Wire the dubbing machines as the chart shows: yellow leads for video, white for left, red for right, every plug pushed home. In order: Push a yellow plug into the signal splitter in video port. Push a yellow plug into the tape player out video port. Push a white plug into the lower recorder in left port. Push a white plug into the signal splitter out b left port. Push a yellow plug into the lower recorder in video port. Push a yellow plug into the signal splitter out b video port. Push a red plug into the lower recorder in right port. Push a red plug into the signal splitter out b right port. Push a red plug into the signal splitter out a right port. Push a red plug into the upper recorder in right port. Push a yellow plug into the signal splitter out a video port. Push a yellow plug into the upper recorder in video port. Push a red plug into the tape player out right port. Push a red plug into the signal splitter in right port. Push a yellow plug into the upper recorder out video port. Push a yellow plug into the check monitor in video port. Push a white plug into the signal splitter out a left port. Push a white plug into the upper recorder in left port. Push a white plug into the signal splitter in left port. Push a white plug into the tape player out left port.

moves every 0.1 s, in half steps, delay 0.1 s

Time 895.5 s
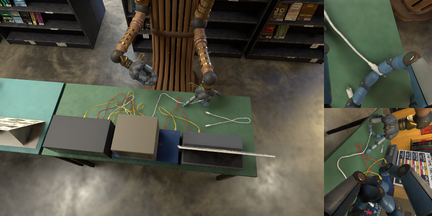C566 R483774420583540461483451414000t500517653i517500678m500476611r483501678e465734543 L566818405500600500469500595006t500514661i636500666m500488661r366500667e555738508

Rt500502500 L501480503t500498499i502500498r499500499e491498500
Rt500503498 L503480504
Rt500504495 L503484504i499500501
L501492503i495500503m500504497r501500500
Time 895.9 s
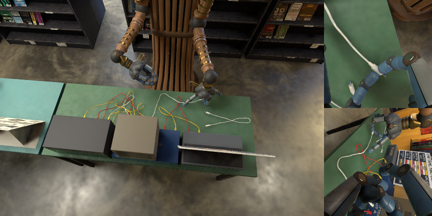C566 R483774420583540461483451414000t500515656i517500678m500476611r483501678e465734543 L566814405500600500469500595006t500514661i637500665m500488661r368500668e554738509

Rt500504494 Lt500497498i495500503m500505497r502500501
Lm500506496r504500502
Lt500496498i494500504r504500503
Lt500495497i492500505m500507495r505500503
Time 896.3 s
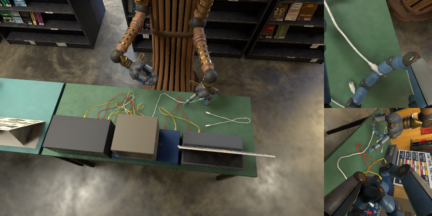C566 R483774420583540461483451414000t500517652i517500678m500476611r483501678e465734543 L566813405500600500469500595005t500514661i633500668m500488661r370500669e554738509

Rt500502498 Li492500505m500508494r506500503e516504499
Rt500502499 Lt500494496i494500504m500509493r506500503
Li494500503m500510493r506500503e522504500
Rt500502499 Lr505500503
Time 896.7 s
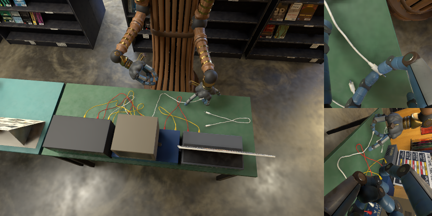C566 R483774420583540461483451414000t500517652i517500678m500476611r483501678e465735543 L566813405500600500469500595005t500513662i624500673m500488661r377500673e556738509

Rt500502499 Li496500502m500511492r505500503e521502499
Rt500502500 Li496500502
Rt500502500 Le521502499
hold
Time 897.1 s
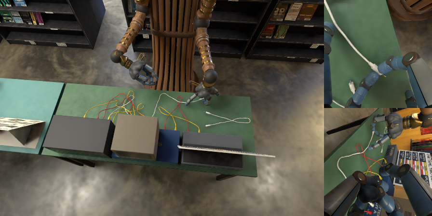C566 R483774420583540461483451414000t500516655i517500678m500476611r483501678e465734543 L566813405500600500469500595005t500513662i619500676m500488661r383500676e560739509

Rt500504495 Le519502498
hold
Rt500504494 Le517502497
L491492500497506501500
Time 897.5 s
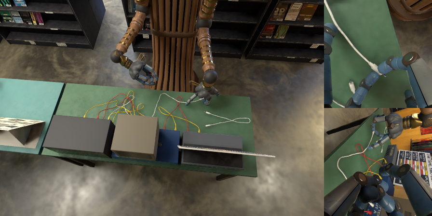C566 R483774420583540461483451414000t500516654i517500678m500476611r483501678e464734543 L566813405500600500469500595005t500513662i617500677m500489661r383500677e563739510

L476480499493514501500
L463468497489518504500t500493495i499500500m500510493r501500500
L452460494487524504500
R504500500t500502498 L450458493484526505500
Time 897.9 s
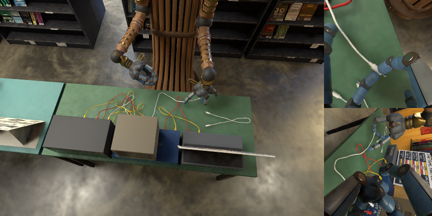C566 R483774420583540461483451414000t500517652i517500678m500476611r483501678e465735543 L561809404498600495478504597005t500513662i616500677m500488661r384500677e564739512

R510504498t500502499 L453462495484526505500
R513506496 L457468496484526505500
R516506495t500502500 L462472496484528505500
R518508496t500502500 L466480496484528505500t500494496m500509494e517498520
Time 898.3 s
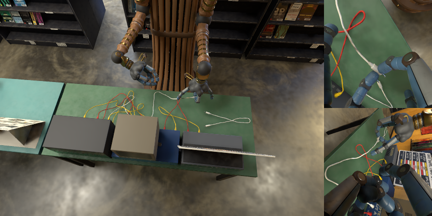C566 R484775419583540461483451414000t500517653i517500678m500476611r483501678e464735543 L550801402493599484497516599005t500513662i616500677m500488662r384500677e564738517

R519508494t500502500 L470486498486526506500
R520508492t500503498 L472488497486526506500t500495496
R520508492t500504495 L474490498484526505500m500508494
R521510493 L473490500483526507500
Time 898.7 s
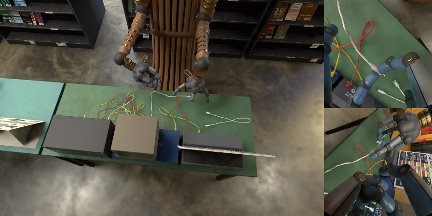C566 R488777417583540461483451414000t500515656i517500678m500476611r483501678e464735542 L543797401485596476517527595005t500513662i616500677m500488662r384500677e566738521

R521510493t500504494 L470490501483526507500t500496497m500507495
R522510491 L472490497484526505500
R523510489 L475492496484526505500
R523510489 L475494496484526505500
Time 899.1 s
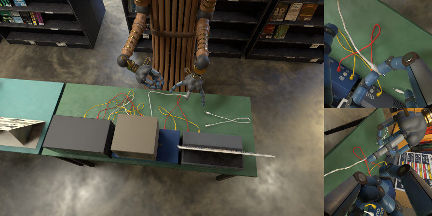C566 R493779415583540461483451414000t500517652i517500678m500476611r483501678e464735541 L536795400475592468534539585005t500513662i616500677m500488662r384500677e567737525

R524510492t500502498 L476492499484526505500m500506495
R524510492t500502499 L478492500484528505500
R521510493 L479492498484528505500
R521510493t500502499 L479494496484526505500
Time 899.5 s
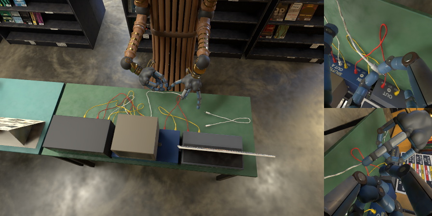C566 R498782412583540461483451414000t500517652i517500678m500476611r483501678e464736540 L530793399465586464550550571005t500513662i616500677m500488662r384500677e569736528

R523508494t500502499 L480494499486526506500m500507495
R521508493t500502500 L482496500486526506500
R520508492t500502500 L483496498483526507500
R517506493t500503498 L485496499483526507500
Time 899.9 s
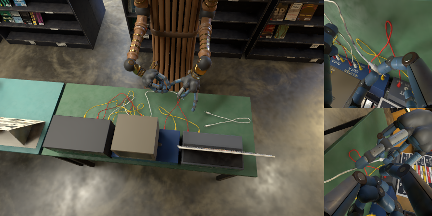C566 R503784410583540461483451414000t500516655i517500678m500476611r483501678e463736538 L525792398454581463560559554005t500513662i616500677m500488662r384500677e571736528

R513506496t500504495 L487496500484526505500
R513504497 L490496497484526505500
R513504497t500504494 L490498497486528506500
R513504496 L492498498487526504500
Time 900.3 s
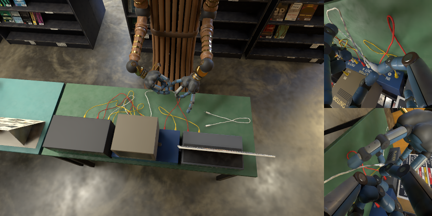C566 R507786409583540461483451414000t500516654i517500678m500476611r483501678e463736537 L522791397443574463566567532005t500513662i616500677m500488662r384500677e573736527

R511506496 L495498502487522504500
R510504498 L496500503488520505500
R509504500t500502498 L499500502491516504500
R507502499t500502499 L500498500495508502500
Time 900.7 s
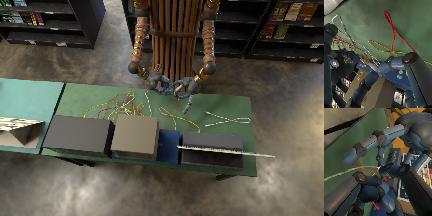C566 R509787408583540461483451414000t500517652i517500678m500476611r483501678e463737536 L520791397434568467568572513005t500513662i616500677m500488662r384500677e574737524

hold
Rt500502499
Rt500502499
Rt500502500
R507504499500502500500t500502500
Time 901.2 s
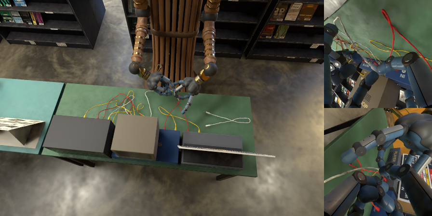C566 R510787407583540461483451414000t500516654i517500678m500475611r483501678e463737536 L520791396433567468568573509005t500513662i616500677m500488662r384500677e574737523

R516508495501506498500
R524512492503508499500t500504495
R526514488503508499500
R524510487500506500500t500504494
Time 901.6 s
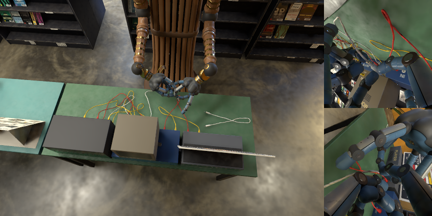C566 R514790405581540458479453414000t500516655i517500678m500476611r483501678e463737536 L520791396433567468568573509005t500513662i616500677m500488662r384500677e574737523

R518508491 L501500503500502500500
R511504496
R504500497
R500498500 L499498502
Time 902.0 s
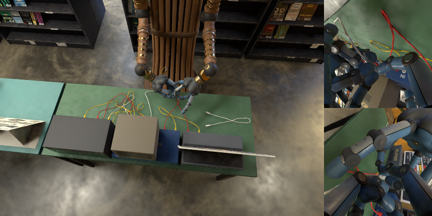C566 R518791403581540456478453415000t500517652i517500678m500476611r483501678e463737535 L520791397432567469568573508005t500513662i616500677m500488662r384500677e574737523

Rt500502498
Rt500502499i498500500r502499500
Ri493500499r507499499
Rt500502500i492500499r508500499
Rt500502500i491500497r509500498
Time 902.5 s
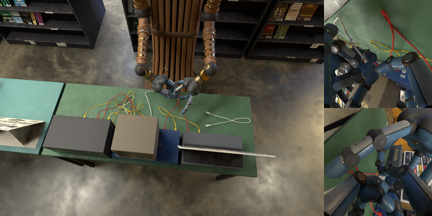C566 R518791403580540456478452415000t500517653i514500678m500476611r486500678e463737535 L520791397432567469568573509005t500513662i616500677m500488662r384500677e574737523

Rt500502500i490500496r507500498
Ri489501495r511500495
Rt500504495i488501495r514500492
Ri486501493r516500490
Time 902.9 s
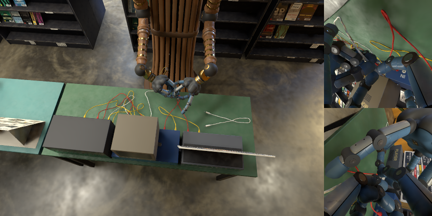C566 R518791403581540456478452415000t500515657i511500679m500476611r490500679e463737535 L520791396432567469568573509005t500513662i616500677m500488662r384500677e574737523

Rt500504494i484501490
Ri484501490
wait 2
Lt500497498m500505497
Lt500499499m500502499
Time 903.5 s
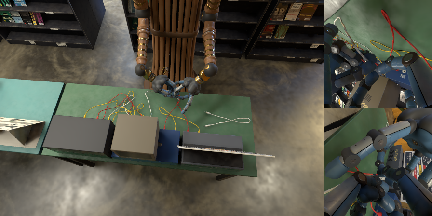C566 R518791403581540456478452415000t500517652i511500679m500476611r490500678e463737535 L520791397432567469568573509005t500513662i616500677m500488662r384500677e574737523

L500498500t500501500m500499500
Lt500502500m500498500
Lt500502500m500497500
L501500503t500505500i507500497m500495500r493500497
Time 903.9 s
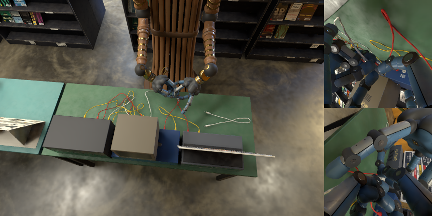C566 R518791403580540456478452415000t500517652i511500679m500475611r490500678e463737535 L520791396432567469568573509006t500514662i616500677m500487662r384500677e574738522

Lt500508500i518500490m500491500r484500491
Li520500488m500492501r483500490
Lt500504501i518500488r484500490
Li513500491r488500492
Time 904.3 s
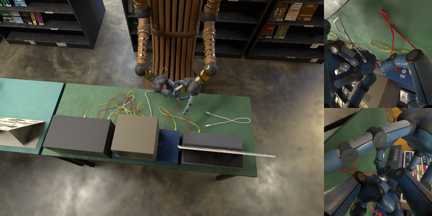C566 R518791403580540456478452415000t500516653i511500679m500476611r490500678e463737535 L520791396432567469568573509022t500521662i631500669m500480662r371500670e574737522

Li509500493r490500493
L500498500i505500496r492500494
L504498497i502500498
L508496497i503500497r498500498
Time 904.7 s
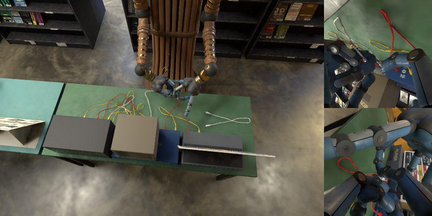C566 R518791403581540456478452415000t500517652i511500679m500476611r490500678e463737535 L520791396432567469568573509025t500523663i644500660m500478663r357500660e574738522

L512490499i502500498r499500499
L521482502i503500497
L529476505r497500497
L533474510
